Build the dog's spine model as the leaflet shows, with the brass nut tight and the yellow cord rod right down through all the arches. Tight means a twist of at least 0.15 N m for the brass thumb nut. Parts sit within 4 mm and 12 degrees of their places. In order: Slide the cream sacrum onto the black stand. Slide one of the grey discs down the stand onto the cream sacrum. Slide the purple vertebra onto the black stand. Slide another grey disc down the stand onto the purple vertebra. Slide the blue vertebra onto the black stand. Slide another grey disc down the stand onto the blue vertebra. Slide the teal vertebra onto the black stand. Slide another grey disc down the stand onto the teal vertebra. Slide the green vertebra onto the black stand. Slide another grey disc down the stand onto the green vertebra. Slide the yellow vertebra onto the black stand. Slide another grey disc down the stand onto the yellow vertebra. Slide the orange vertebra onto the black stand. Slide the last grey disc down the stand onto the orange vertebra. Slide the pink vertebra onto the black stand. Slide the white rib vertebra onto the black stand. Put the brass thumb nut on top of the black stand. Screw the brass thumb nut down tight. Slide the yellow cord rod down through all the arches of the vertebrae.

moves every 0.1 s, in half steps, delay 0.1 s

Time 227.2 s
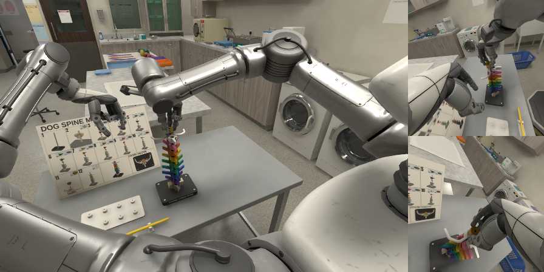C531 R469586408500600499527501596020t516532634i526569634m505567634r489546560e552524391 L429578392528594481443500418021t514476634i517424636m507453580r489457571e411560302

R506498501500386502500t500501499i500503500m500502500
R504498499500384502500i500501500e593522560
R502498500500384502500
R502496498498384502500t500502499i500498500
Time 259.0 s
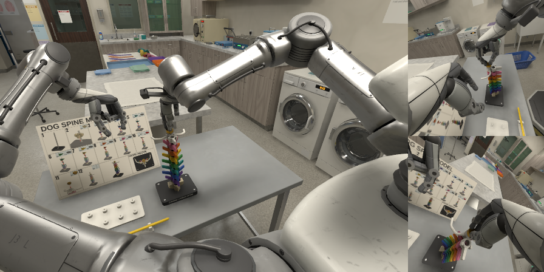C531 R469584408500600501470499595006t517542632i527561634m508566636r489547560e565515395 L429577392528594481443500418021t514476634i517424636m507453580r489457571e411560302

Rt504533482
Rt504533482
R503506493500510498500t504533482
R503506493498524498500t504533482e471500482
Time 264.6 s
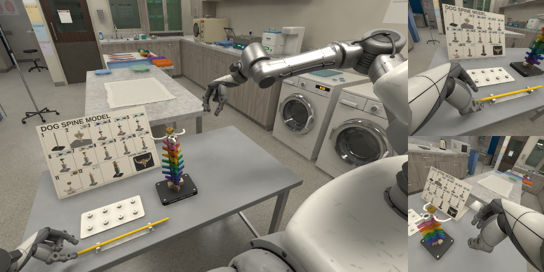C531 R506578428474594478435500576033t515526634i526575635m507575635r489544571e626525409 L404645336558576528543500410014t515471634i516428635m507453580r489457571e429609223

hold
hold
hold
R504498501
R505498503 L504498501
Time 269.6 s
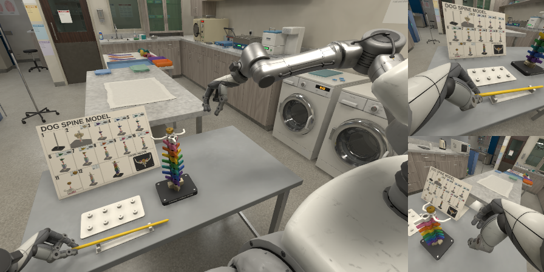C531 R507578429474594478435500576033t515526634i526575635m507575635r489544571e626525409 L403646337558577528543500410000t517458633i518440635m507451568r489453560e429610223

L502472500t504464481
Lt504464481
Lt504464481i508539476
Lt504464481
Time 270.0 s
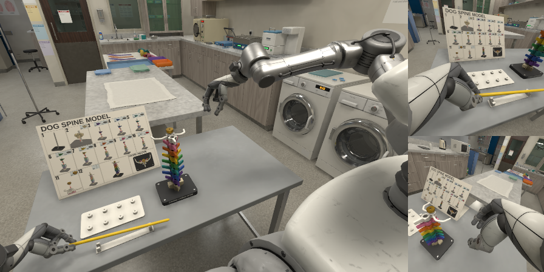C531 R507578429474594478435500576033t515526634i526575635m507575635r489544571e626525409 L403641337558577528543500410000t517458633i518440635m507451568r489453560e428607223

Lt504464481
L503486504498502502500t504464481
L500468512499504506500t504464481
L498442527498510511500t504464481
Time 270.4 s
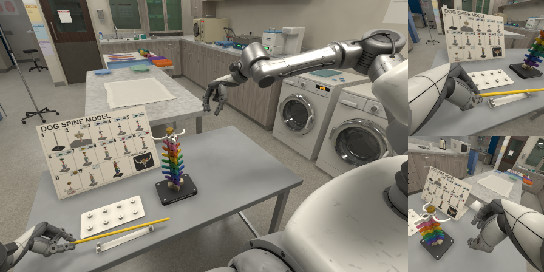C531 R507578429474594478435500576033t515526634i526575635m507575635r489544571e626525409 L403640337557577527542500409000t517458633i518440635m507451568r489453560e427607223

L498418541494516515500t504464481
L498400549495518517500t504464481
L500396551495520519500t504464481
L502396550495520519500t504464481
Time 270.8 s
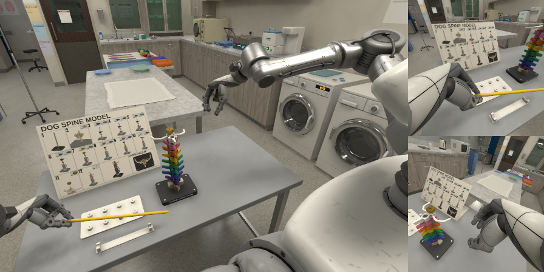C531 R507578429474594478435500576033t515526634i526575635m507575635r489544571e626525409 L402623346551584518532501405000t517458633i518440635m507451568r489453560e419597231

L506398552497520521500t504464481
L510400553497520521500t503464481
L515400554497520521500t503464481
L519402554499520520500t503464481
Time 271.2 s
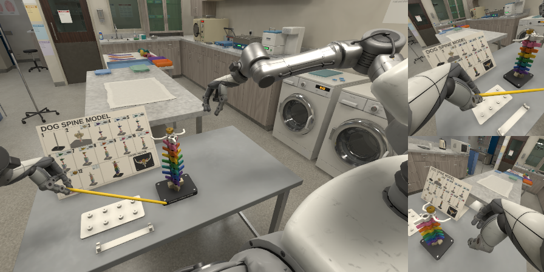C531 R507578429474594478435500576033t515526634i526575635m507575635r489544571e626525409 L402603357540591507517501401000t517458633i518440635m507451568r489453560e411585246

L523402555501520520500t503464481
L527404556501520520500t503465481
L533406555501520522500t503465481
L537406555504520524500t503464481
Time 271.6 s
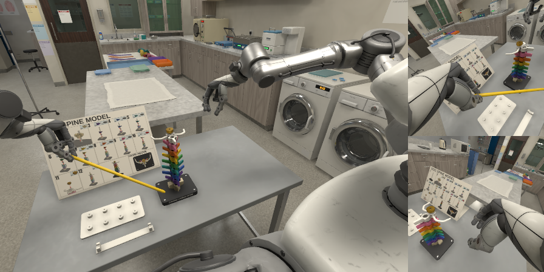C531 R507578429474594478435500576033t515526634i526575635m507575635r489544571e626525409 L406583369526596502501502400000t517458633i518440635m507451568r489453560e407576263

L541408554506522523500t503464481
L545408554506522523500t503465481
L549412551505522521500t503465481
L555414550506524523500t503465481
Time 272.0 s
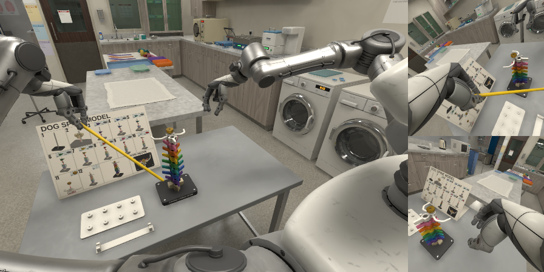C531 R507578429474594478435500576033t515526634i526575635m507575635r489544571e626525409 L413564381510600502485503401000t517458633i518440635m507451568r489453560e407567282

L558414547508524523500t503465481
L564416545510524525500t503465481
L567420542512524524500t503465481
L571422539512526524500t503465481
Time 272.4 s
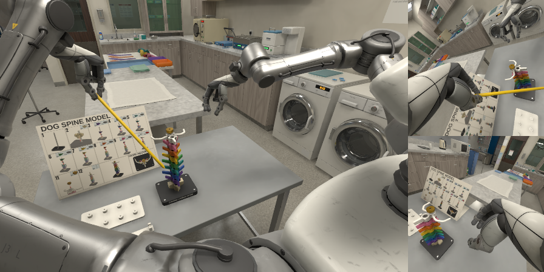C531 R507578429474594478435500576033t515526634i526575635m507575635r489544571e626525409 L425547391493600507467504406000t517458633i518440635m507451568r489453560e411557300

L575424537514528524500t503465481
L580426532516530526500t503465481
L583430525518530525500t503465481
L578438520518528523500t503465481
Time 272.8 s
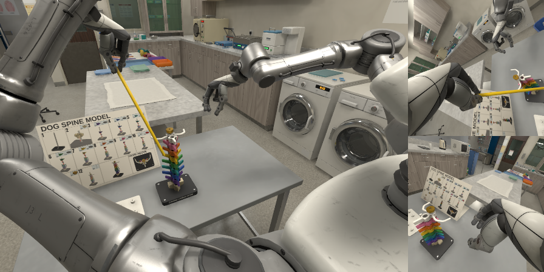C531 R507578429474594478435500576033t515526634i526575635m507575635r489544571e626525409 L440531400477595520447505415000t517458633i518440635m507451568r489453560e417548313

L567450514517526520500t503465481
L560460507519526517500t503465481
L561464500521526517500t503465481
L562468496523528519500t503465481
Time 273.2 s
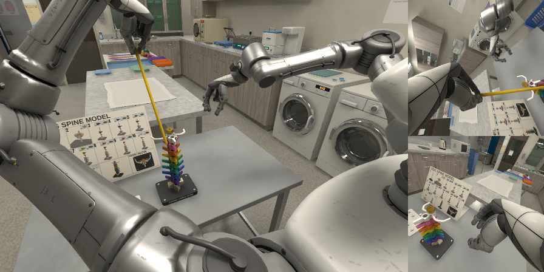C531 R507578429474594478435500576033t515526634i526575635m507575635r489544571e626525409 L453520404469587537431506428000t517458633i518440635m507451568r489453560e422542320

L562472494523530519500t503465481
L555478491525530516500t503465481
L549486488525530514500t503465481
L540492485522526513500t503465481
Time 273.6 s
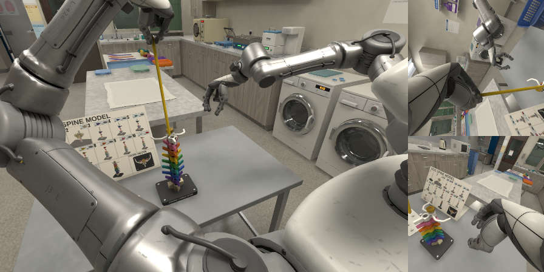C531 R507578429474594478435500576033t515526634i526575635m507575635r489544571e626525409 L466515403468575558417507445000t517458633i518440635m507451568r489453560e423543322

L530496487520522509500t503465481i508539475
L521498491513516506500t503465481
Lt503465481
Lt503465481
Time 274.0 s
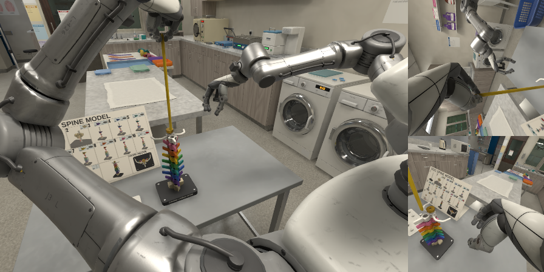C531 R507578429474594478435500576033t515526634i526575635m507575635r489544571e626525409 L472514402472565571409507458000t517458633i518440635m507451568r489453560e422547321

Lt503465481
Lt503465481
Lt503465481
Lt503465481
Lt503465481
Lt503465481
Lt503465481
L501498496t503465481
Lt503465481
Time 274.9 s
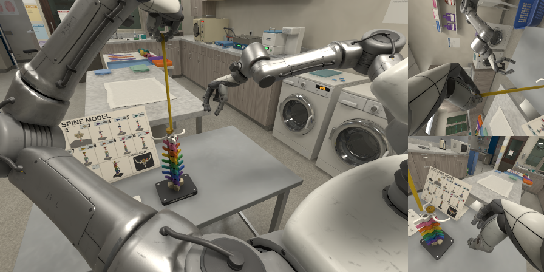C531 R507578429474594478435500576033t515526634i526575635m507575635r489544571e626525409 L472514402472565571409507459000t517458633i518440635m507451568r489453560e422547321

Lt503465481
L500504498t503465481
L500510498502500500500t503465482
L500514498t503465482
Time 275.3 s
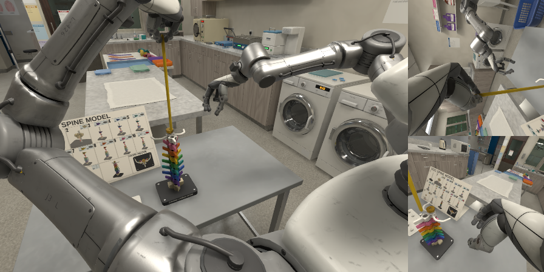C531 R507578429474594478435500576033t515526634i526575635m507575635r489544571e626525409 L471514402472565571409507459000t517458633i518440635m507451568r489453560e421548321

L502516498t503465482
L502516498t503465482
L502512498t503465482
L502506498t503465481
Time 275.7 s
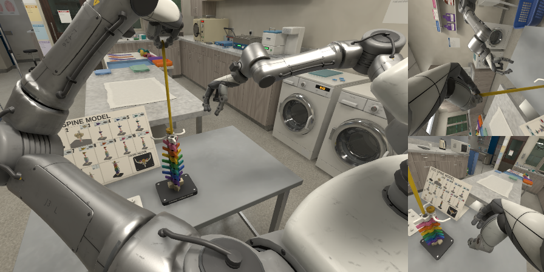C531 R507578429474594478435500576033t515526634i526575635m507575635r489544571e626525409 L471518402473564571409507459000t517458633i518440635m507451568r489453560e420551320

Lt503465481
Lt503465482
Lt503465482
Lt503465482
L502502498t503465482
L504508499t503465482
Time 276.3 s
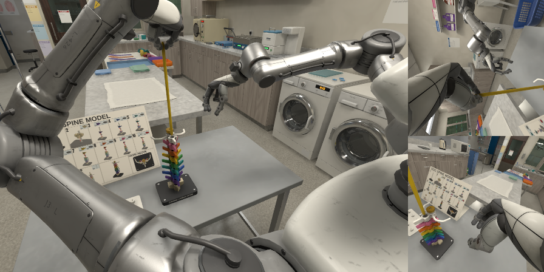C531 R507578429474594478435500576033t515526634i526575635m507575635r489544571e626525409 L471519402473564571409507459000t517458633i518440635m507451568r489453560e420552320

L504514499t503465482
L502516500t503465482
L500518498t503465482
L502518498t503465482
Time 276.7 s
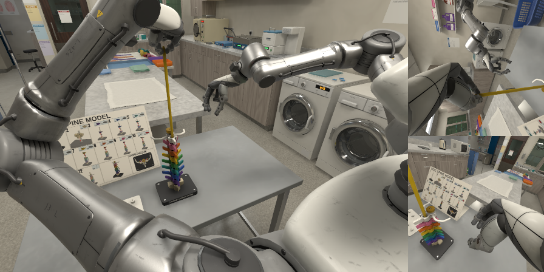C531 R507578429474594478435500576033t515526634i526575635m507575635r489544571e626525409 L471522403473564571409507459000t517458633i518440635m507451568r489453560e419554319

L501522496t503465482
L501528496t503465482
L501528496t503465482
L502524498t503465482
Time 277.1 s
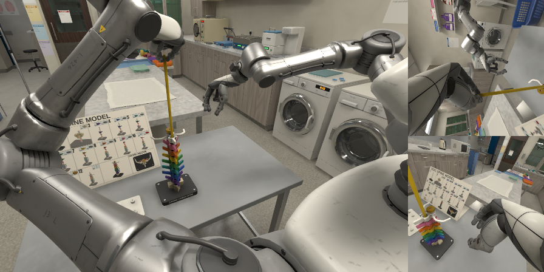C531 R507578429474594478435500576033t515526634i526575635m507575635r489544571e626525409 L471528402472564571409507459000t517458633i518440635m507451568r489453560e418558318

Lt502465482
Lt502465482
Lt502465482
Lt502465482
L502502498t502465482
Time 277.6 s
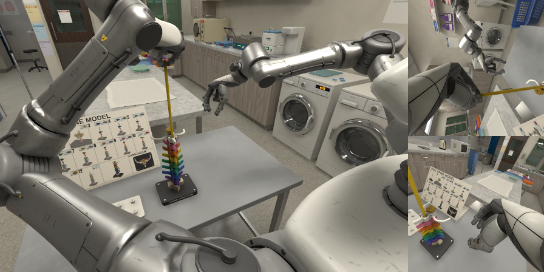C531 R507578429474594478435500576033t515526634i526575635m507575635r489544571e626525409 L471530402473564571409507459000t517458633i518440635m507451568r489453560e418560318

L502514498t502465482
L502530498t502465482
L502546498t502465482
L502556498t502465482
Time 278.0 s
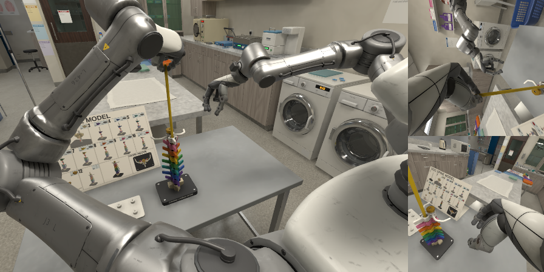C531 R507578429474594478435500576033t515526634i526575635m507575635r489544571e626525409 L472534402472564571409507459000t517458633i518440635m507451568r489453560e417562317

L502562498t502465482
L502564498t502465482i508540475
L502564498t502465482
L502564498t502465482
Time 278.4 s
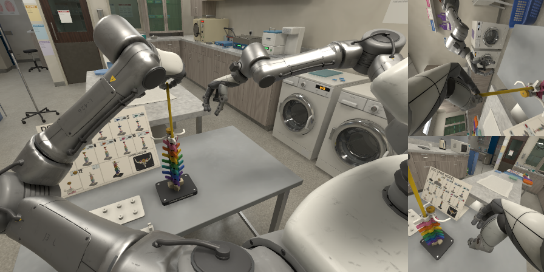C531 R507578429474594478435500576033t515526634i526575635m507575635r489544571e626525409 L472548402473564571409507459000t517458633i518440635m507451568r489453560e416572313

L502566498t502465482
L502566498t502465482
L502564498t502465482
L502566498t502465482e505558483
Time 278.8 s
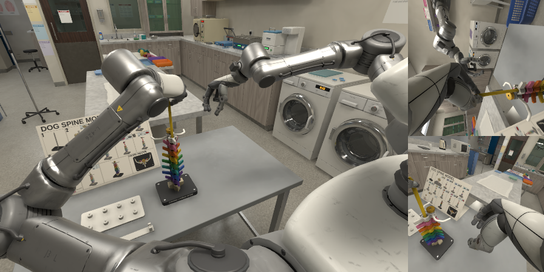C531 R507578429474594478435500576033t515526634i526575635m507575635r489544571e626525409 L471562402473564572409507459000t517458633i518440635m507451568r489453560e415582309

L502566500t502465482
L502564500t502465482
L502552498t502466482
L502542498t502466482
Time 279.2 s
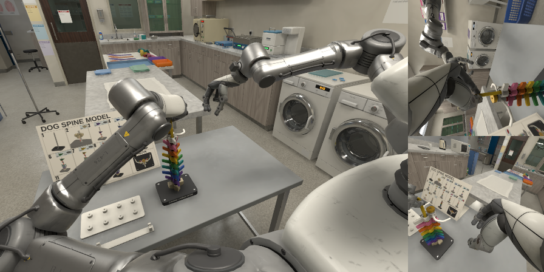C531 R507578429474594478435500576033t515526634i526575635m507575635r489544571e626524409 L471576402473564571409507459000t517458633i518440635m507451568r489453560e416593305

L502530498t502465482
L502522498t502465482
L504518497t502466482
L502518498t502466482
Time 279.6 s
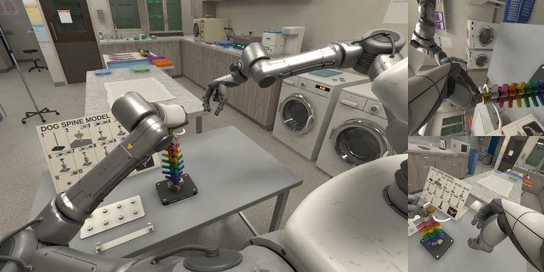C531 R507578429474594478435500576033t515526634i526575635m507575635r489544571e626524409 L471583402473564571409507459000t517458633i518440635m507451568r489453560e417599302

L502516498t502466482
L502512498t502466482
L502506500t502466482
Lt502466482
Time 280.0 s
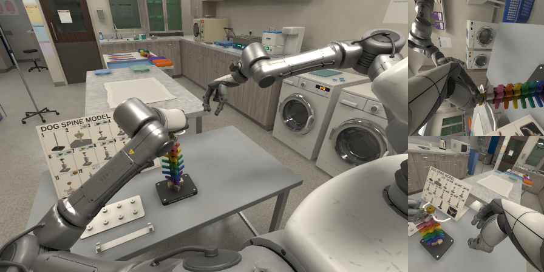C531 R507578429474594478435500576033t515526634i526575635m507575635r489544571e626524409 L472586402473564572409507459000t517458633i518440635m507451568r489453560e417601301

Lt502466482i508540474
L500502500500500500500t502466482
Lt501473488i506532483
Lt500490497i502511496
Lt500500499i500499500
Lt500500499
Lt500501500i500500499
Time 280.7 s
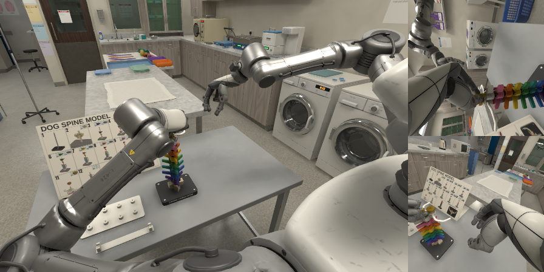C531 R507578429474594478435500576033t515526634i526575635m507575635r489544571e626525409 L472586402473564572409507459000t517460633i518438636m507451568r489453560e417601301

Li500500499
Lt500502500i500498500
R502498498 Lt499506500i499493500m500501503r500502503
Lt498509500i498491500m500502505r500503507
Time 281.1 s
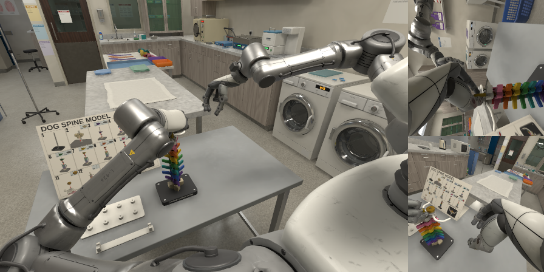C531 R507578429474594478435500576033t515526634i526575635m507575635r489544571e626524409 L472586402473564572409507459001t517461634i518437635m507451568r489453560e418601301

Lt499506500i499494500m500503505r500503507
Lm500500506r500501506
Lt500501500m500500505r500500504
L501496496t500500501m499499504r500500503
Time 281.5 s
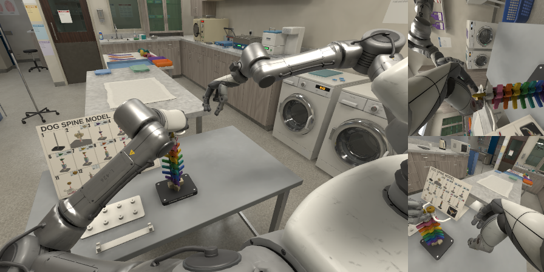C531 R507578429474594478435500576033t515526634i526575635m507575635r489544571e626525409 L472586402473564572409507459011t515469633i517429635m507454575r489456568e418601301

L504486489
L507474483t499503500i499497500m500500502
L509462478t499507500i499493500m500500502
L509450480t499510500i500491500e494470513
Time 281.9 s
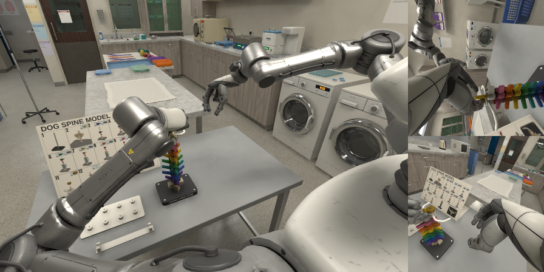C531 R507578429474594478435500576033t515526634i526575635m507575635r489544571e626525409 L472584401473564572409507459013t515470634i517428635m507453579r489456571e417600300

L506430487t498510500i500490500e494456523
L505412491i500494500
L505404493
L505408493t500501500
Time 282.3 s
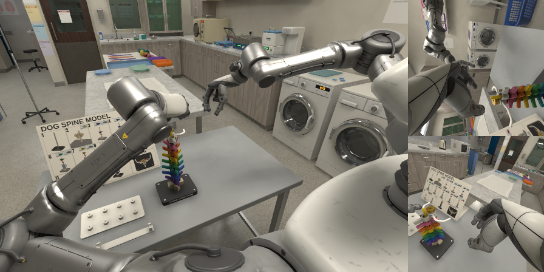C531 R507578429474594478435500576033t515526634i526575635m507575635r489544571e626525409 L473567398472564572409507459030t513482634i516417635m507453580r489456571e415586306

L503428493
L501452496
L502476498
hold
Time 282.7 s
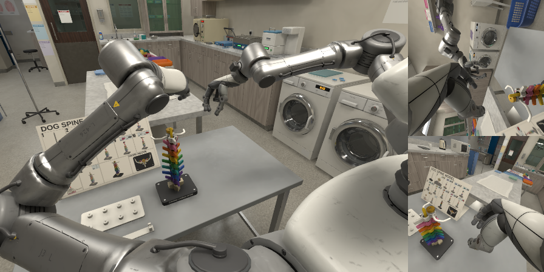C531 R507578429474594478435500576033t515526634i526575635m507575635r489544571e626525409 L474554397473564572409507459031t513482634i516417635m507453580r489456571e414577308

L502498498
hold
hold
hold
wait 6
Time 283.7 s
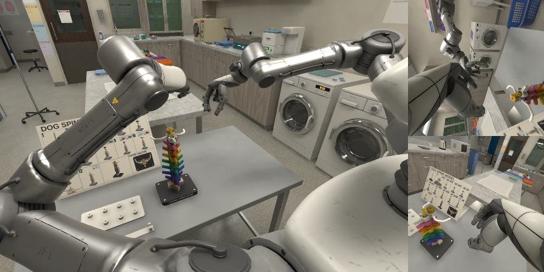C531 R507578429474594478435500576033t515526634i526575635m507575635r489544571e626525409 L474554397473564572409507459031t513482634i516417635m507453580r489456571e414577308

hold
hold
hold
hold
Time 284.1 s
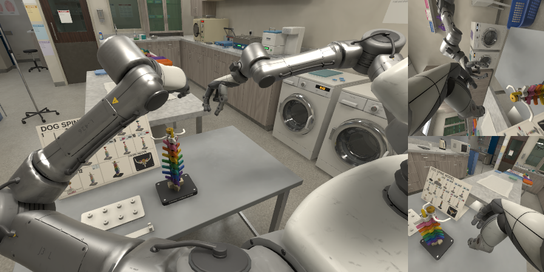C531 R507578429474594478435500576033t515526634i526575635m507575635r489544571e626525409 L474554397473564572409507459031t513482634i516417635m507453580r489456571e414577308

hold
hold
hold
hold
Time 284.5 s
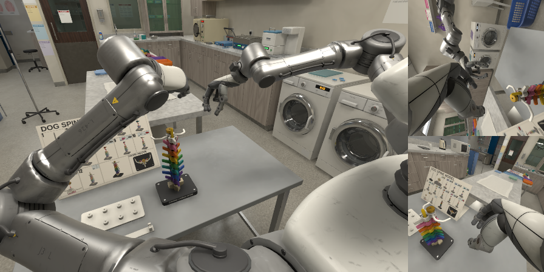C531 R507578429474594478435500576033t515526634i526575635m507575635r489544571e626525409 L474554397473564572409507459031t513482634i516417635m507453580r489456571e414577308

done
